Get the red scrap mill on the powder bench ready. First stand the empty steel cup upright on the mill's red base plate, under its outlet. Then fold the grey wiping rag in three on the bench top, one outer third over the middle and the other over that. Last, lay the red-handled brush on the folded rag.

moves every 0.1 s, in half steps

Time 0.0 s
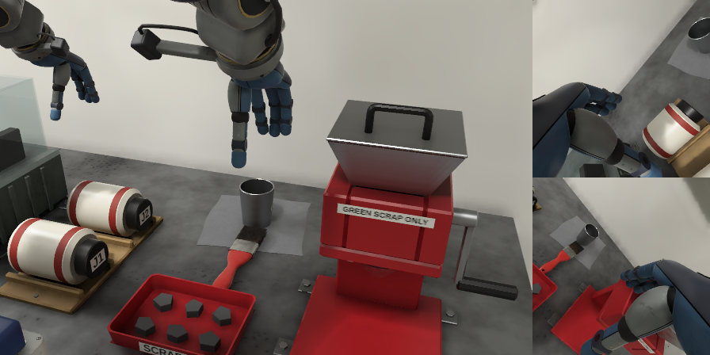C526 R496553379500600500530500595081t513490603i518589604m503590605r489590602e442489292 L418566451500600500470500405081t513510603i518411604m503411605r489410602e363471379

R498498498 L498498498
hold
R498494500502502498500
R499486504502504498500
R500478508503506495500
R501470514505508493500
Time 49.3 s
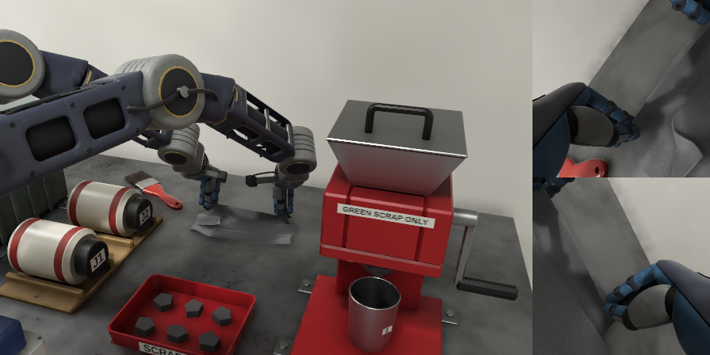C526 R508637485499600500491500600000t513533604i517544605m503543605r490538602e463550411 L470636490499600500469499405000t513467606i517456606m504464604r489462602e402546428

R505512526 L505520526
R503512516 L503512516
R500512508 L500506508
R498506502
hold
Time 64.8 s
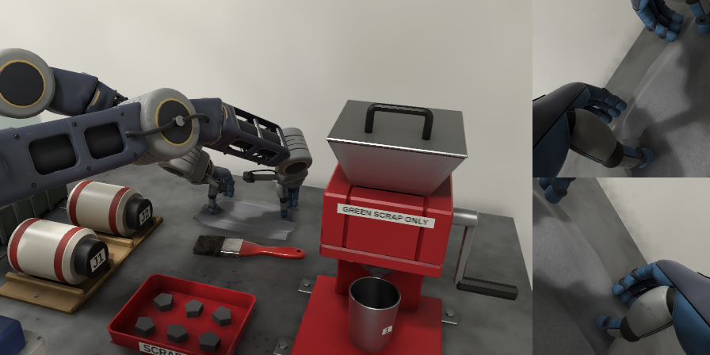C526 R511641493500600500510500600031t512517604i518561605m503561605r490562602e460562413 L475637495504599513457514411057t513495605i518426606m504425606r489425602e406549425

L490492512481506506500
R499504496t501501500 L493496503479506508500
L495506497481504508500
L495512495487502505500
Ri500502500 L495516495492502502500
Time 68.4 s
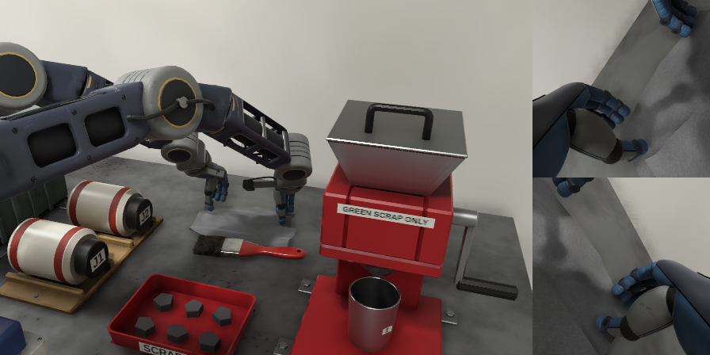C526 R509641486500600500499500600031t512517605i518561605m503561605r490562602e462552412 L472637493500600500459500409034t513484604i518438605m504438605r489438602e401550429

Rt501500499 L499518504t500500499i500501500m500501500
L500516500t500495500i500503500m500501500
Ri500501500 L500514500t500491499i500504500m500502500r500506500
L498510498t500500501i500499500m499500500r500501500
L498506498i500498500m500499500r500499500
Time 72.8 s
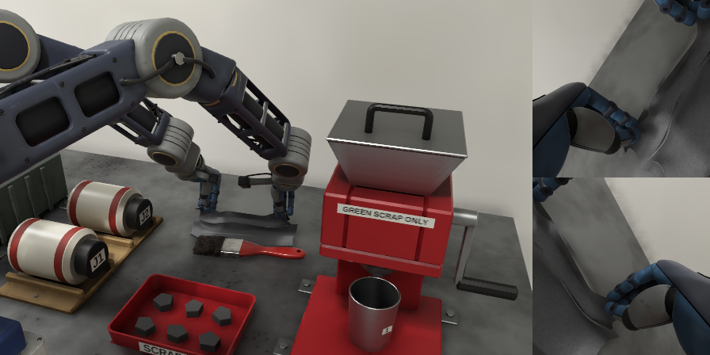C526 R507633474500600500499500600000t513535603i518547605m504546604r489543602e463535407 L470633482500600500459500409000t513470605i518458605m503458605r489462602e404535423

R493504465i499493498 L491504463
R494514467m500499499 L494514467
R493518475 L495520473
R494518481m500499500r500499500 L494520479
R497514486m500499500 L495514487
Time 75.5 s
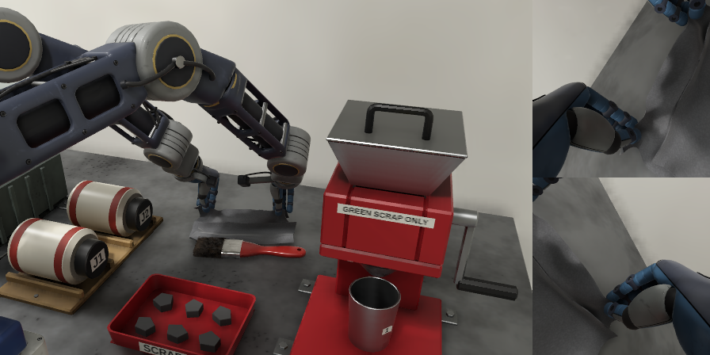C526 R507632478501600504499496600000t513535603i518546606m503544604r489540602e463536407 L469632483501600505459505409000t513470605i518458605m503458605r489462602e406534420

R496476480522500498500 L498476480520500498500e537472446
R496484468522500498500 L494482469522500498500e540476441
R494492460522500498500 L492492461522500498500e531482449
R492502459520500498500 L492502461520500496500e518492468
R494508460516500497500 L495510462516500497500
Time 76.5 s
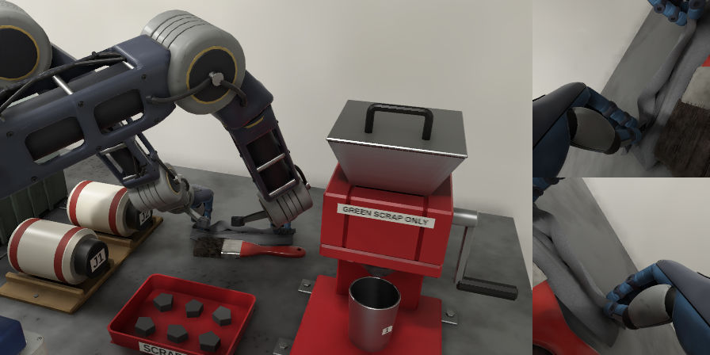C526 R506636466503596527499473596000t513535603i518546606m503544604r489540602e478533391 L468636470503596527459526413000t513470605i518458605m503458605r489462602e416532407

L498504500
R498498498
hold
L498496500502500500500
L499488506506500499500
L501480514508500498500
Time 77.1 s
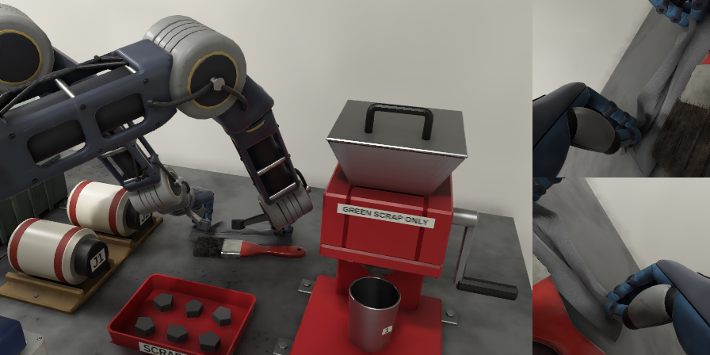C526 R506638466503596527498473596000t513535603i518546606m503544604r489540602e478534391 L468637471503596528459527413000t513470605i518458605m503458605r489462602e416533407

L505480526510500498500
L507488535514500497500
L507498537514500497500
L507504535514500497500
L505510526512500500500
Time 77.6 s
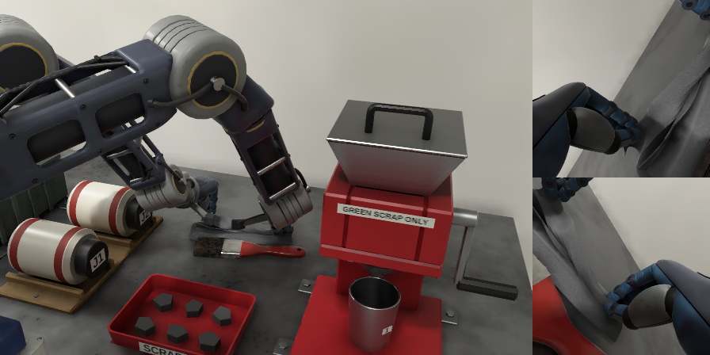C526 R506638466503596527498473596000t513535603i518546606m503544604r489540602e478534391 L470635480505592538459537416000t513470605i518458605m503458605r489462602e416538409

L503510516510500498500
L501504506506500499500
hold
hold
hold
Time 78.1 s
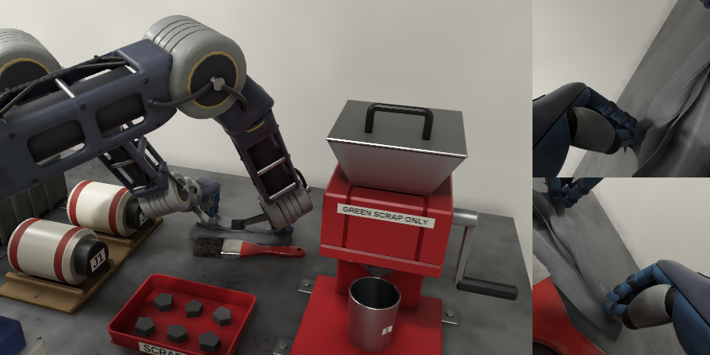C526 R506638466503596527498473596000t513535603i518546606m503544604r489540602e478534391 L471637483505590544460542419000t513470605i518459605m503458605r489462602e417541409

R500488508 L498496502
R501478518 L499496504
R502476532502500500500 L499496506496500501500
R504484544504500499500 L497496507492500500500e498498502
R505496550506500499500 L496498509492500500500
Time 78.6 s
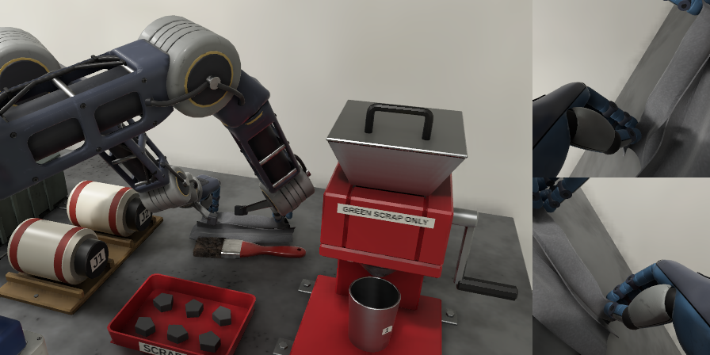C526 R507634474503596529498471596000t513535603i518546606m503544604r489540602e476535394 L471636485505591540460539417000t513470605i518458605m503458605r489462602e417541410

R505508548 L496500511492500502500
R504512542504502499500 L496504513492500502500
R504514534 L498504511
R502510522 L497504507498500500500
R500506512 L498502502
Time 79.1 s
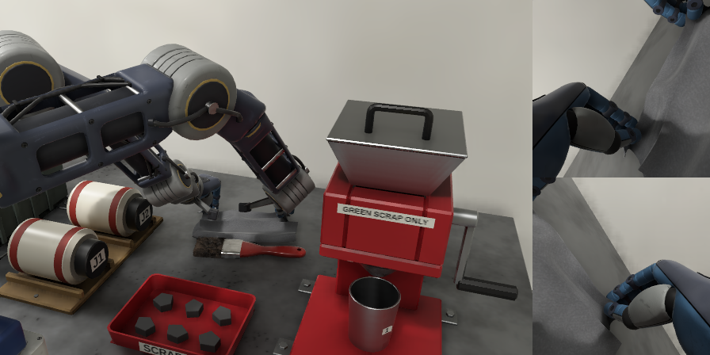C526 R509638484504595531499469595000t513535603i518546606m503544604r489540602e474544399 L470638488504593536459534415000t513470605i518458605m503458605r489462602e416542412

L498500500
hold
hold
hold
R495498485 L497498494
R493498473 L496496491
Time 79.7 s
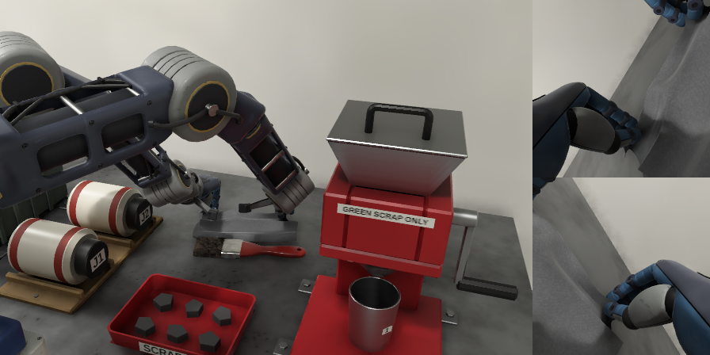C526 R509638484504595531499469595000t513535603i518546606m503544604r489540602e474544399 L470638488504593536459534415000t513470605i518458605m503458605r489462602e416543412

R494498469502500500500 L497492486
R494496471504498499500 L497486484
R495490473506500499500 L496482478
R495484476508500498500 L495480473
R496486478508500500500 L494484467
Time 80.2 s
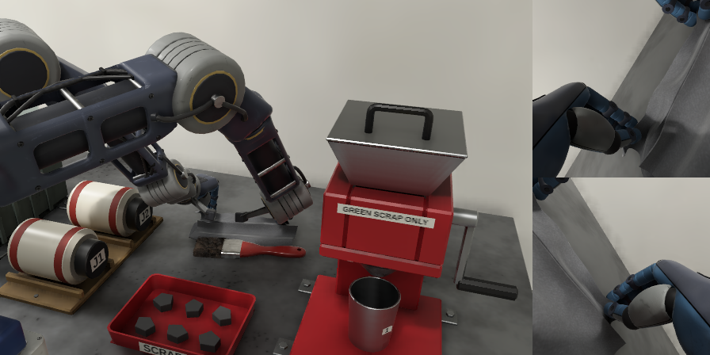C526 R507637476504594535498465594000t513535603i518546606m503544604r489540602e477539394 L470635483504593536459534415000t513470605i518458605m503458605r489462602e416537410

R495492474508500500500 L493488465
R495496474508500498500 L493498463
R495502476506500499500 L493508465
R497508482 L494518471
R495512487 L496522478
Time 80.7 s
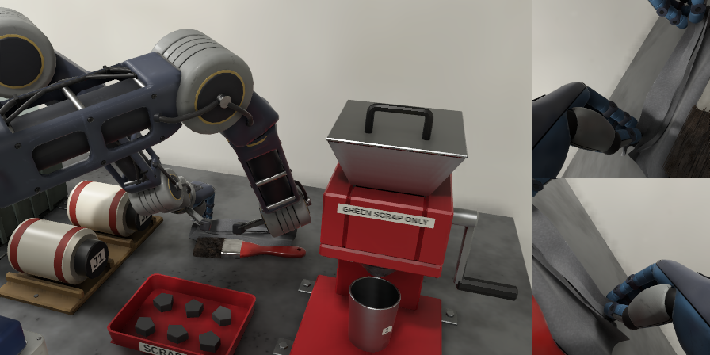C526 R507637471505591540499460591000t513535603i518546606m503544604r489540602e480538390 L468636474504593536459534415000t513470605i518458605m503458605r489462602e417534407

L495514487
L497504494
hold
R500498498
R498496498 L498496500
R499490506 L500486512
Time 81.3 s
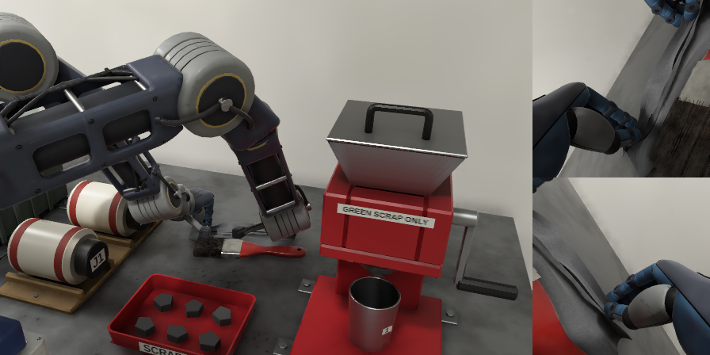C526 R507638470505591540499460592000t513535603i518546606m503544604r489540602e480539390 L468638472504593536459534415000t513470605i518458605m503458605r489462602e417535407

R501484516 L503474526
R501480524 L504468540e493494507
R501478526 L505468546e494498509
R501480526 L504472540e494500509
R499484518 L502476532
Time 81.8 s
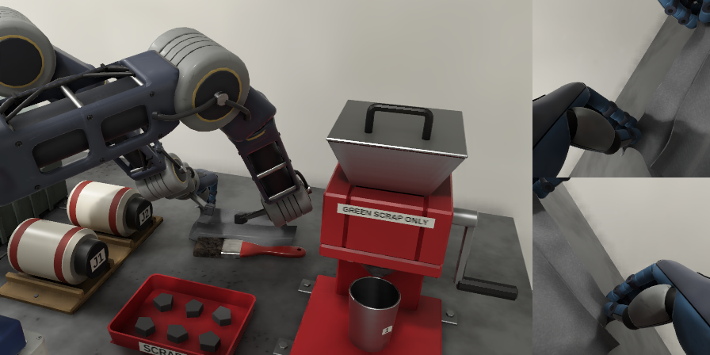C526 R507634475505591540499460592000t513535603i518546606m503544604r489540602e478538392 L469632481504593536459534415000t513470605i518458605m503458605r489462602e416534409

R499486504 L500478510
R498486488 L498480488
R496492478 L495488473
R495496476 L494494469
R497498484 L496496478
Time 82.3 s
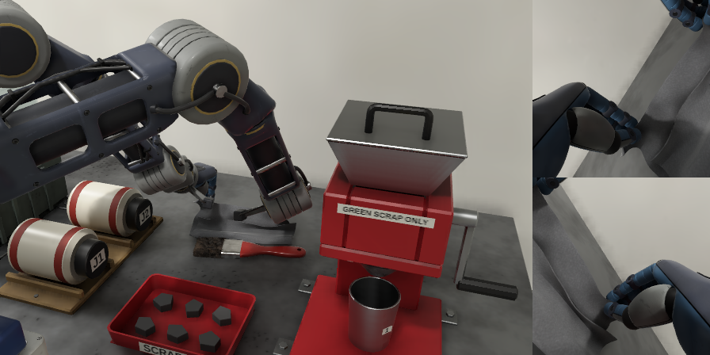C526 R507632474505591540499460592000t513535603i518546606m503544604r489540602e479535391 L469628480504593536459534415000t513470605i518458605m503458605r489462602e415530408

hold
hold
hold
R495496487 L497498482
R493496473 L494498469
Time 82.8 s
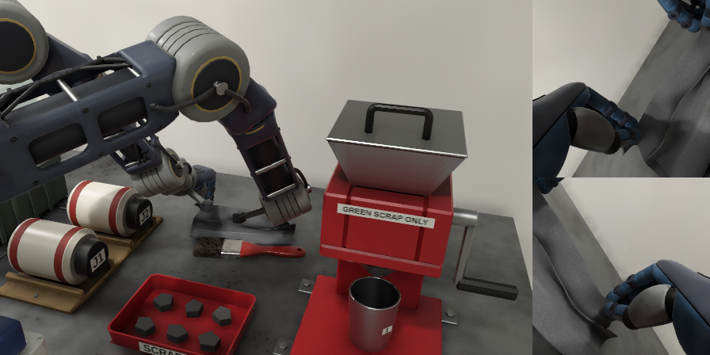C526 R507632471505591540499460592000t513535603i518546606m503544604r489540602e479534390 L469628477504593536459534415000t513470605i518458605m503458605r489462602e415529407

R494496469 L495498462
R494502471 L493502465
R497506474 L494508469
R496508480 L495512474
R496510489 L497514484
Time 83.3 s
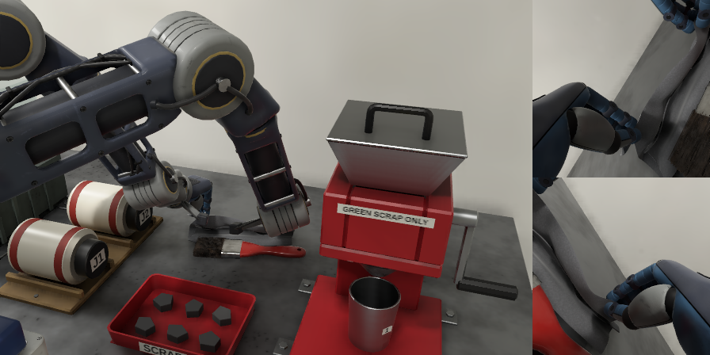C526 R506633465505591540499460592000t513535603i518546606m503544604r489540602e480533387 L468630469504593536459534415000t513470605i518458605m503458605r489462602e416527404

R499512494 L497514493
L497508496
R498500498
hold
R498498498
R498496500 L498498502
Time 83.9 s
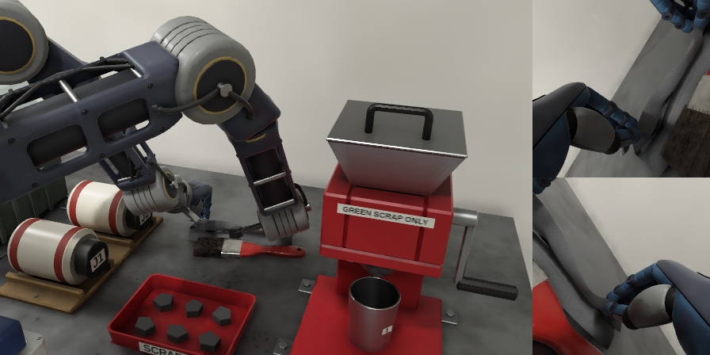C526 R506635465505591540499460592000t513535603i518546606m503544604r489540602e481534387 L468632468504593536459534415000t513470605i518458605m503458605r489462602e417529404

R501490514 L501492518e500504502
R502486532 L503488538e498508509
R504492540 L506494552e496520519
R502500542 L505504556e495530525
R504508542 L506516554e496540523
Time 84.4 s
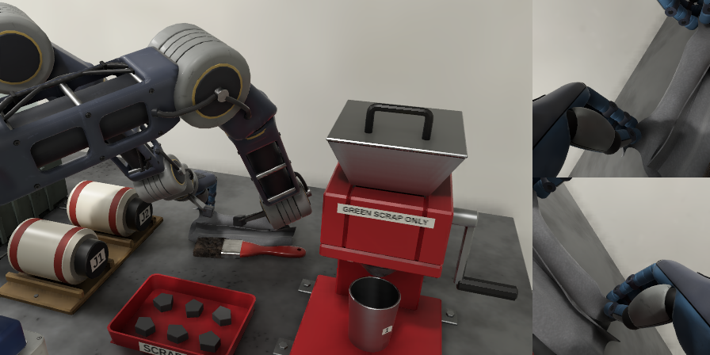C526 R507634474504591540499460592000t513535603i518546606m503544604r489540602e479537391 L469632481504593536459534415000t513470605i518458605m503458605r489462602e416533408

R504514540 L504526550
R502518532 L504528540
R500516522 L502524530
R500508512 L501514516
hold
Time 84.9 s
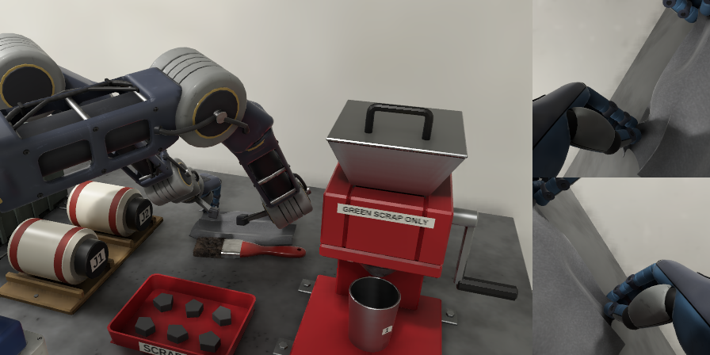C526 R508638481504591540498460592000t513535603i518546606m503544604r489540602e478544395 L471638489504593536459534415000t513470605i518458605m503458605r489462602e415544413

hold
hold
hold
R497492496508500498500 L497488494508500498500
R497486493516500497500 L496480491516500497500
R498484488520500498500e518504476 L497476482518500497500
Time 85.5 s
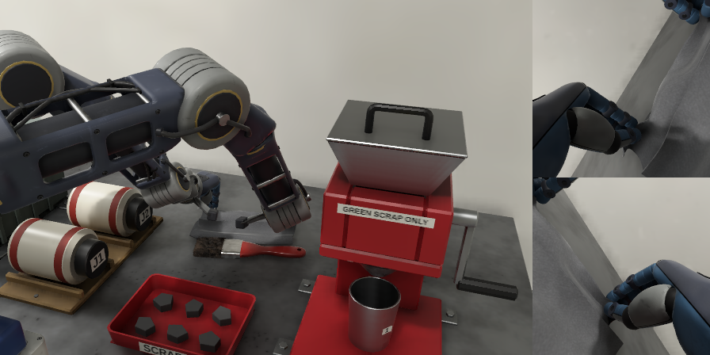C526 R508637480505589545498455589000t513535603i518546606m503544604r489540602e479544394 L470636488505591541460539417000t513470605i518458605m503458605r489462602e416542411

R498484488520500498500e518506476 L496476478518500499500
R497488484516500497500e517508481 L495478474516500499500
R495490483514498497500 L494482471510500498500
R496492480 L494486469506500499500
R496494480 L494490469
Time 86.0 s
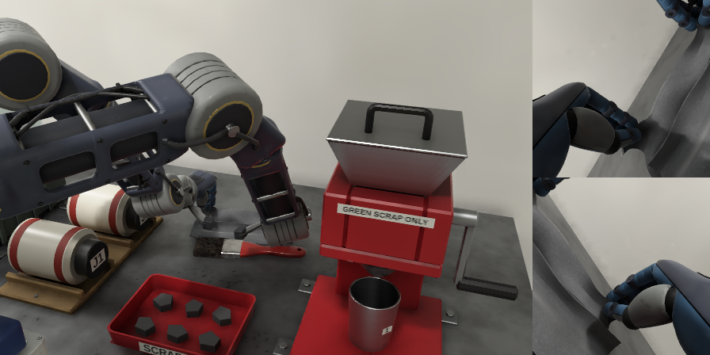C526 R507634476507582557497443582000t513535603i518547606m503544604r489540602e483545388 L469631481507585552460550423000t513470605i518458605m503458605r489462602e418538407

R497496486 L496494478
L497496493
R498498498
L498498498
hold
R498498500498500500500 L498498502498500500500
R498500511486500503500 L501504516486500503500
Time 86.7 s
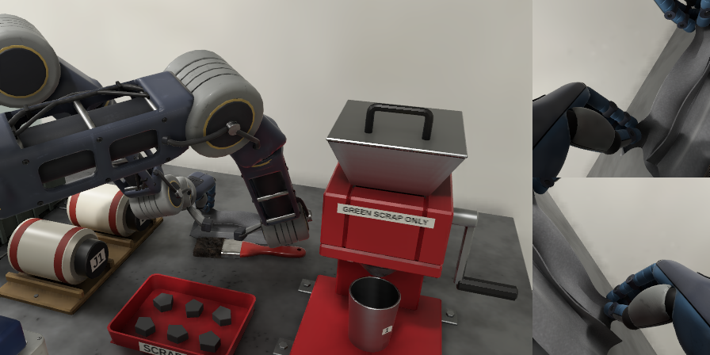C526 R507634476506583555497445583000t513535603i518547606m503544604r489540602e483544388 L469631480506587550460548422000t513470605i518458605m503458605r489462602e418536406

R498504523472500503500 L502510534474500503500
R501508528464500505500 L502518540468500504500
R503512524462500505500 L501524538468500504500
R501510518466502502500 L501522528470500504500
R500508512472502501500 L501518518472500503500
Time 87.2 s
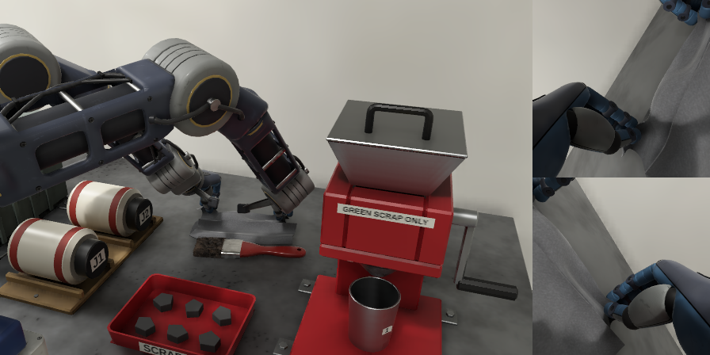C526 R508638481503596527499473596000t513535603i518546606m503544604r489540602e475542398 L470637489502597523459522412000t513470605i518458605m503458605r489462602e414541413

R500508508476500503500 L502514512476500503500
R499506504478500504500 L501510506480500502500
R498502502486500503500 L498504502486500501500
hold
hold
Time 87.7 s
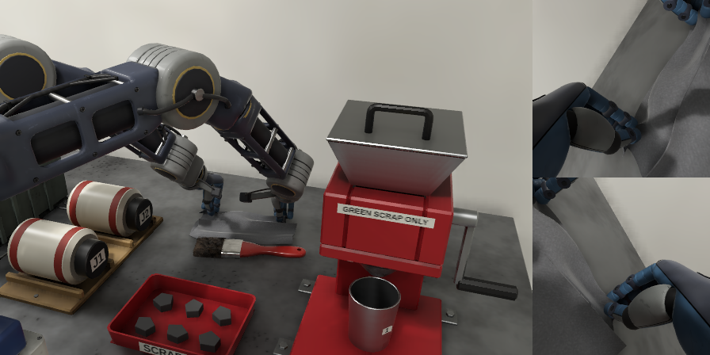C526 R508639482501599514499486599000t513535603i518546606m503544604r489540602e469544405 L471639490501599511459510410000t513470605i518458605m503458605r489462602e409544421

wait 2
Rt501508497m500499500r500501500
Rt500500499i500500499m500505501r500508501
Rt500488501i500511500m500512501r499518501 L498498498
Rt500482501i500513500m500515501r500520501
Rt500482501i500515500m500512500r501512499
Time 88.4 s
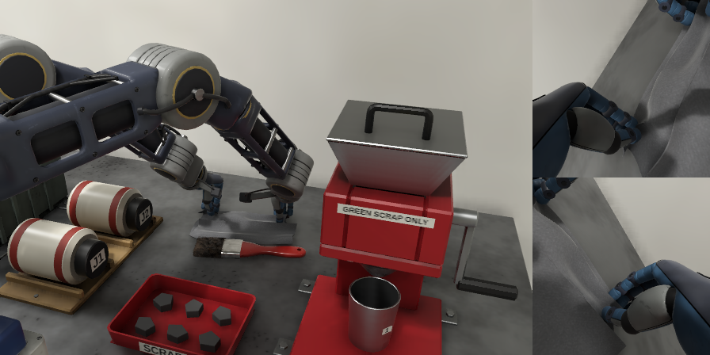C526 R508639482501599514499486599016t513526604i518554606m503555605r489555603e469544405 L471639490501599511459510410000t513470605i518458605m503458605r489462602e409544421

Rt500490500m500509500r501507499
Rr500504499
hold
Rr500502500
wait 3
R498496498
